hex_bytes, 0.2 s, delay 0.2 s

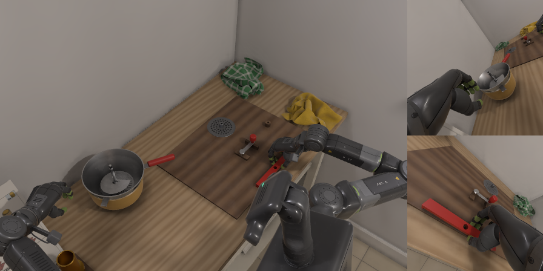R 281 1099 921, 0 100 0, -76 0 64, 20, tips 15 27 124, 24 61 126, 6 62 125, -10 40 65, -21 39 58. L -390 910 615, 11 89 45, -22 46 -86, 22, tips 15 -28 124, 21 -65 126, 4 -65 125, -12 -66 122, -28 -68 109. Base. Camera 1125, 0 72 70, 100 0 0

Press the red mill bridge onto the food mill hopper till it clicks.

8038037DF800800800F5B8008008008008008008007F38028007FF7F18068007F1800800800800800800C55800800800800800800800800800800800800800800800800800800
